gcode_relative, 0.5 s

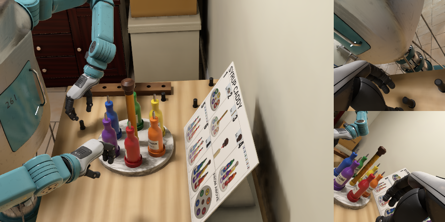R 422 -148 192, 15 38 -91, 38 83 41, 30, tips 15 24 124, 24 69 125, 6 69 125. L 219 177 72, 1 -5 -100, 53 85 -4, 40, tips 15 -20 124, 24 -74 125, 6 -74 125. Base. Camera 789 -874 1026, -20 74 -64, 97 23 -4

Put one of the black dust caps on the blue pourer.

T2 G91 G1 X-5.0 Y1.4 Z-15.2 A0.0 B0.0 C0.0 S39.2
